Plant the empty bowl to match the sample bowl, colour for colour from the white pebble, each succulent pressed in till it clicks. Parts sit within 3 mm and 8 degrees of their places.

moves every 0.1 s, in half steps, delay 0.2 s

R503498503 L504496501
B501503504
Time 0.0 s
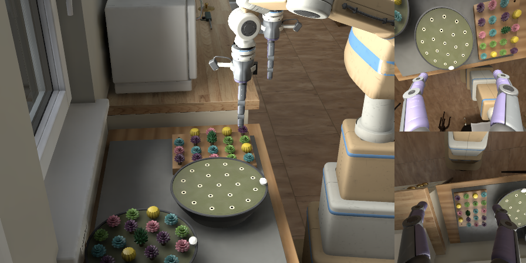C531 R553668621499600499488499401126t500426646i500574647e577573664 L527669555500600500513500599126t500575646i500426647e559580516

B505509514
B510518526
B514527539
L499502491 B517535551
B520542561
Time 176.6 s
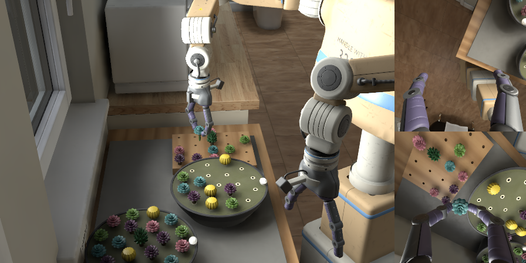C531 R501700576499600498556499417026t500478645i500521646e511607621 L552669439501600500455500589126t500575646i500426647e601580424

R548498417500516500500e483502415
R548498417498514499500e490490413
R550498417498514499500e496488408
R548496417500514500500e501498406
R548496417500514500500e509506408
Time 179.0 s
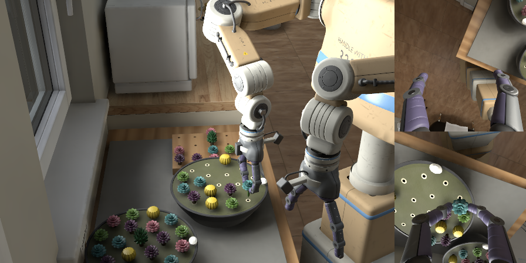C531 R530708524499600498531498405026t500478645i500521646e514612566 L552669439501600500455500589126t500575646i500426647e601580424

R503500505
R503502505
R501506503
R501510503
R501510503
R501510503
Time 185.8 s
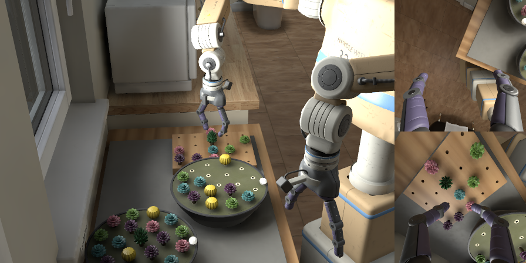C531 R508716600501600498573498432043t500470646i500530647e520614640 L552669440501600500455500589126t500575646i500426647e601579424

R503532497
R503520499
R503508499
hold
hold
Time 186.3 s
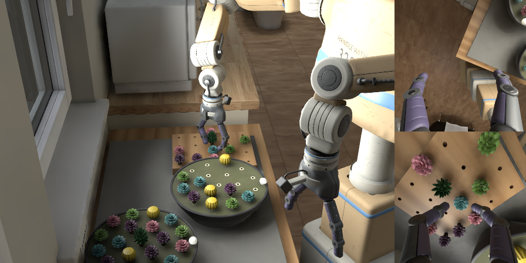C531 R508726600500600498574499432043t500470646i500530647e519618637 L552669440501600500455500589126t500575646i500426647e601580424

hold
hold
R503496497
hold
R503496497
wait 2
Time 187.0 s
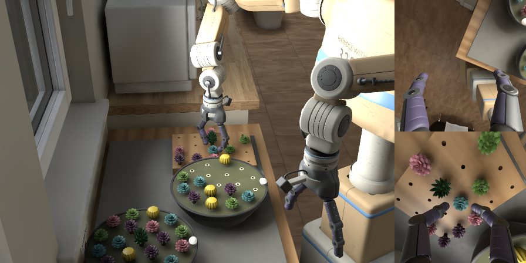C531 R508726600500600498574499432043t500470646i500530647e519618637 L552669439501600500455500589126t500575646i500426647e601580424

hold
R503502499
R502506501
R504508501
R504510499
R504508499
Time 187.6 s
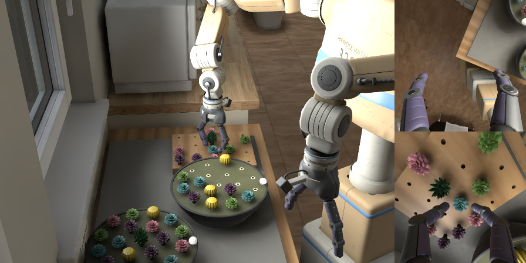C531 R508728600500600498574499432043t500470646i500530647e518619636 L552669439501600500455500589126t500575646i500426647e601580424

R503506499
hold
hold
hold
Rt500506500i500495500
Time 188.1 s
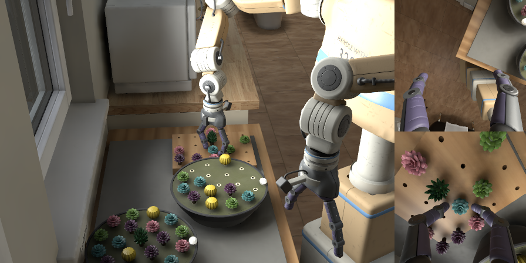C531 R508730600500600498574499432043t500470646i500530647e518620636 L552669439501600500455500589126t500575646i500426647e601580424

hold
Rt500506500i500495500
Rt500506500i500495500
Rt500506500i500495500
Rt500502499i500498499
Rt500510496i500484495
Rt500520491i500470487
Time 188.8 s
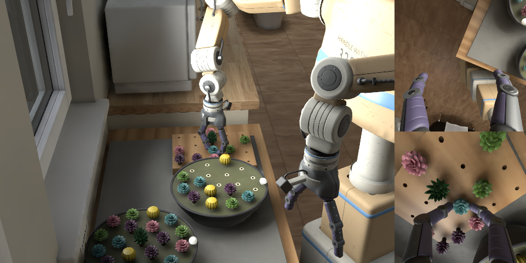C531 R508730600500600498574499432030t500478647i500525647e518620636 L552669439501600500455500589126t500575646i500426647e601580424

Rt500526488i500462481
hold
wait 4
R504486501
R504472501
R502460501
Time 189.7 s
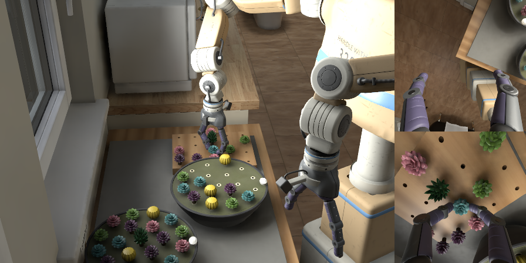C531 R508728600500600498574499432026t500480645i500523646e518620636 L552669439501600500455500589126t500575646i500426647e601580424

R503448499
R503432497500504500500
R504424493500510500500
R511418480501516498500
R519420466501520498500e486466485
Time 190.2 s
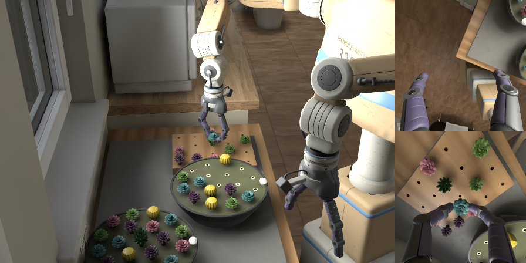C531 R508714599499600497571499430026t500480645i500523646e521613641 L552669439501600500455500589126t500575646i500426647e601580424

R529436444503524499500e471468459
R536458428503528499500e460482437
R542478417501530498500e456490416 Le497500503
R546492416500528500500e459496407 Le498510499
R549496415500528500500
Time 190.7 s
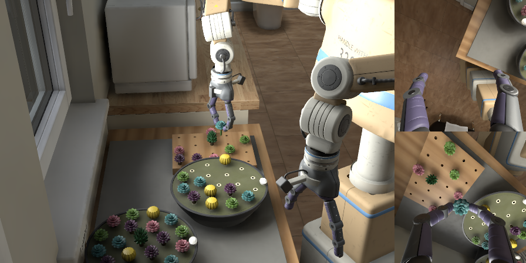C531 R516700584499600498553499415026t500480645i500523646e514607630 L552669439501600500455500589126t500575646i500426647e601580424

R546500416498526499500
R540502427498522499500
R534506440500516500500
R524520459500510500500
R512532483498506499500
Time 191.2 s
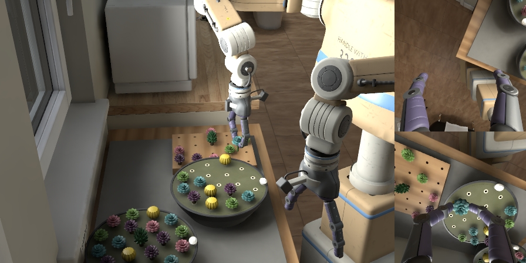C531 R527701562498600499533499406026t500480645i500523646e507609604 L552669439501600500455500589126t500575646i500426647e601580424

R505530497498504499500
R502520501
R502508501
hold
hold
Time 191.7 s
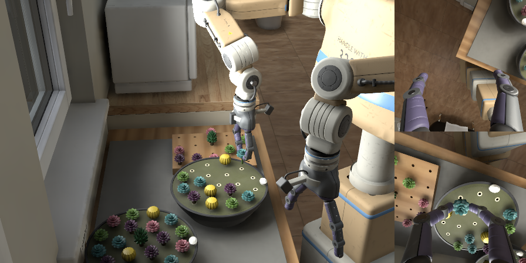C531 R528708560499600498530499405026t500480645i500523646e507614600 L552669439501600500455500589126t500575646i500426647e601580424

hold
hold
R501498503
hold
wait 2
R504500501
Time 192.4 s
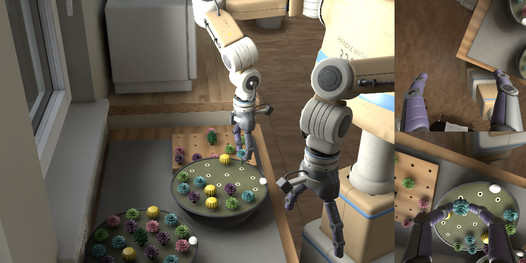C531 R528708560498600498530499405026t500480645i500523646e507614601 L552669439501600500455500589126t500575646i500426647e601580424

R503502503
R501506503
R502508501
R502510501
R502512501
R502512501e499504496
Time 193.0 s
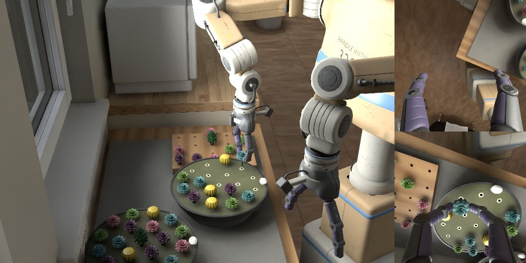C531 R528710560499600498530499405026t500480645i500523646e507616601 L552669439501600500455500589126t500575646i500426647e601580424

R502510501
hold
hold
hold
R502502501
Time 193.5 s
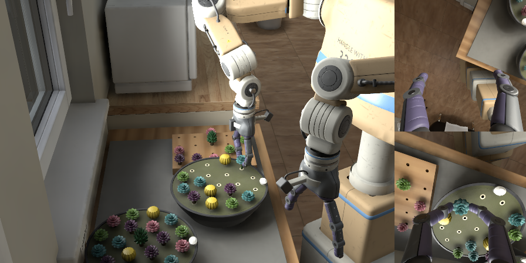C531 R528713560498600498530499405026t500480645i500523646e507617600 L552669439501600500455500589126t500575646i500426647e601581424

R502508501
R503510499
R503510499
R502508501
R502508501
R502506501
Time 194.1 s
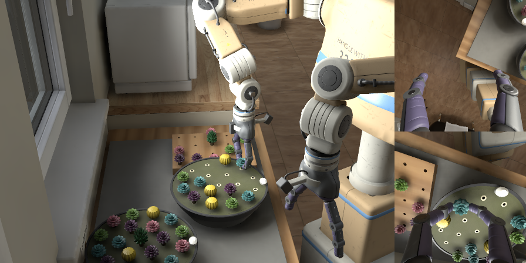C531 R528716560499600498530499405026t500480645i500523646e508619600 L552669439501600500455500589126t500575646i500426647e601581424

R502504501
R502504501
R504504501
hold
hold
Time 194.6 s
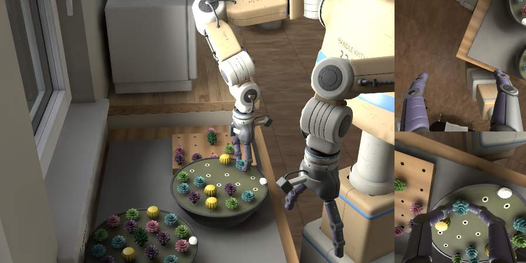C531 R528717560498600498530499405026t500480645i500522646e508620600 L552669439501600500455500589126t500575646i500426647e601581424

hold
R504500501
R504496501
R502494501
R503494499
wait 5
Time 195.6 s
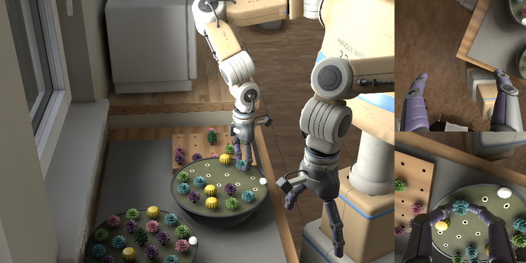C531 R528717560498600498530499405026t500479646i500522646e508620600 L552669439501600500455500589126t500575646i500426647e601581424

Rt500513495i500480493
R504494501t500501500i500499500
Rt500498500i500502500
Rt500496500i500504500
R502496501t500493500i500506500
Rt500493500i500506500
Ri500503500
Rt500498500
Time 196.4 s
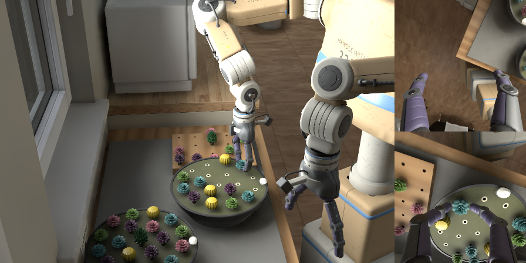C531 R528717560498600498530499405041t500472646i500529646e508620600 L552669439501600500455500589126t500575646i500426647e601581424

hold
hold
R504482501
R504466501
R499452504500498500500
R493448508500496500500
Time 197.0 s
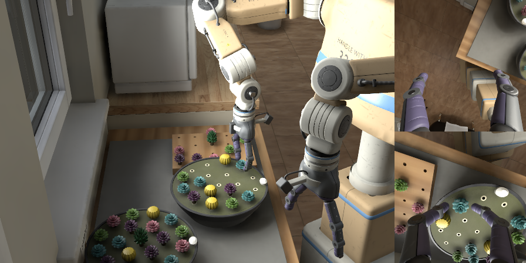C531 R528713560498600498530498405044t500470646i500530646e507618600 L552669439501600500455500589126t500575646i500426647e601581424

R472460527500490500500
R450480545503484499500
R435490557503480499500e510480566
R430494559500476500500e514482568 Le495498503
R430496561499474502500
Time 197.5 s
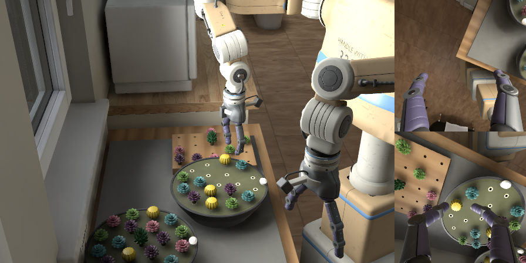C531 R518705569499600498541499409044t500470646i500530646e508610613 L552669439501600500455500589126t500575646i500426647e601581424

R432498560499472502500
R430498561502470501500
R430498559502472501500
R433498558499472502500
R433500558499472502500
